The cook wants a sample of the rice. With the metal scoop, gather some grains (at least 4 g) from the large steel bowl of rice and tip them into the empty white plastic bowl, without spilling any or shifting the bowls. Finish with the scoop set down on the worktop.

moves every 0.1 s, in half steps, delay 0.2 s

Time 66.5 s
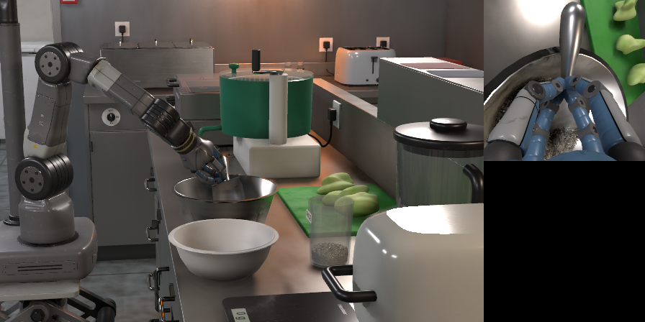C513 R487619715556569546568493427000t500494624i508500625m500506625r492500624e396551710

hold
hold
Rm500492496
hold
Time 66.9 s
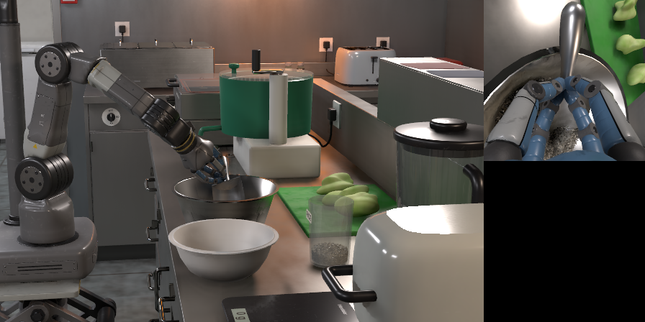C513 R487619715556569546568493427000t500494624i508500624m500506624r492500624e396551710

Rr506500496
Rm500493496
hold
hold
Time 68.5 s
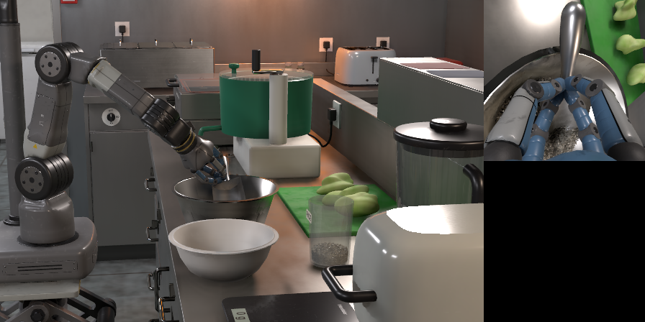C513 R487619715556569546568493427000t500494623i508500623m500506624r492500623e396551710

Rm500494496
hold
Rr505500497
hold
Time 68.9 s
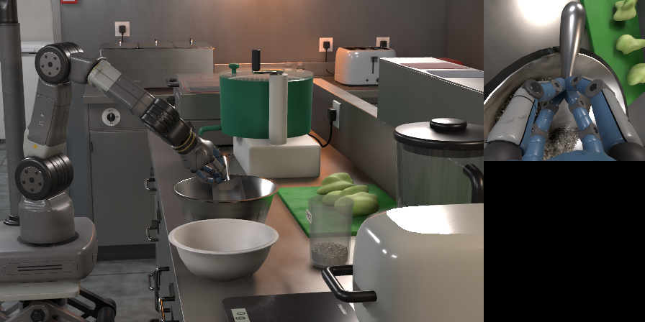C513 R487619715556569546568493427000t500494623i508500623m500506624r492500623e396551710

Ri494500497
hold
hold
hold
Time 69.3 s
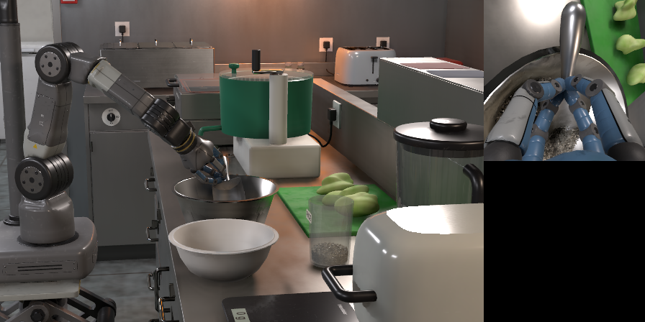C513 R487619715556569546568493427000t500494623i508500623m500506623r492500623e396551710

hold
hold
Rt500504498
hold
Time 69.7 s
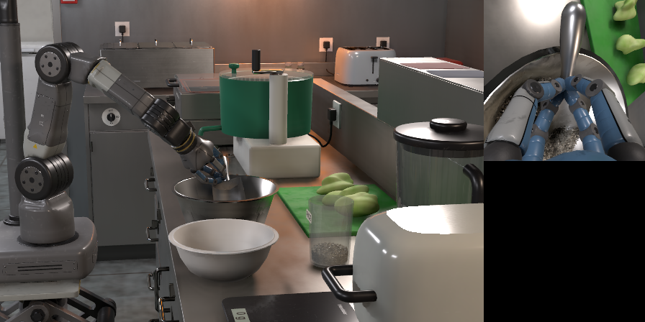C513 R487619715556569546568493427000t500494623i508500623m500506623r492500623e396551710

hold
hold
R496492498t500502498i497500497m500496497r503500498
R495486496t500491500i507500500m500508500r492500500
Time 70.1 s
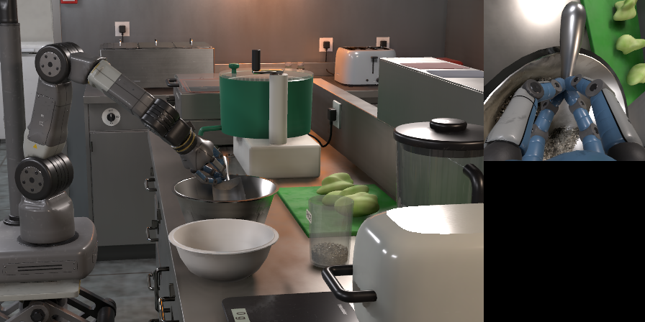C513 R487619715556569546568493427000t500494623i508500623m500506623r492500623e396551710

R493480497t500479500i520500500m500522500r479500500
R492476498t500477500i524500500m500527500r475500500
R489474498501500502500t500481500m500521500
R487474499t500491500i511500500r490500500
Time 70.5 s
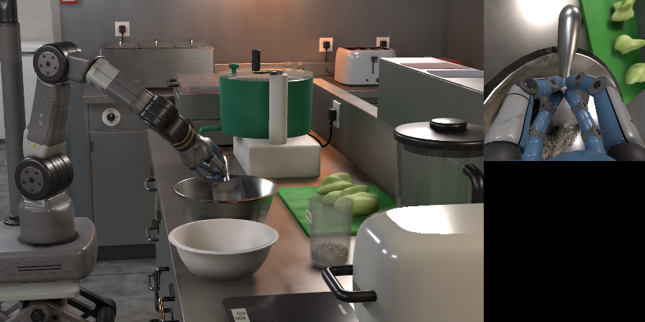C513 R486616714556569546568493427013t500486623i514500623m500512623r486500623e395551710

R488476503503500501500i504500500m500504500
R489480505504500502500
R487482506504500502500
R489484505r501500500
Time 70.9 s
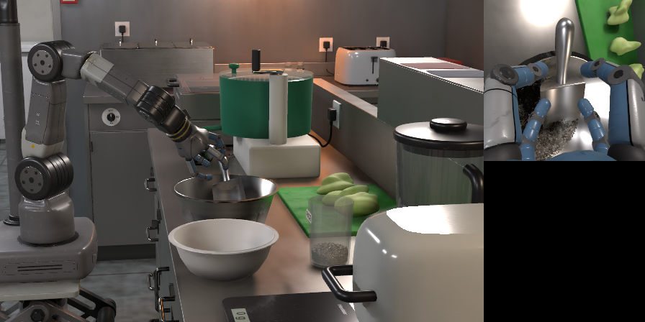C513 R484611715556569547568494427051t500468623i532500623m500532623r468500623e392550711

R491486504503500501500t500501500i499500500m500499500
R492488503
R496494501501500502500
hold
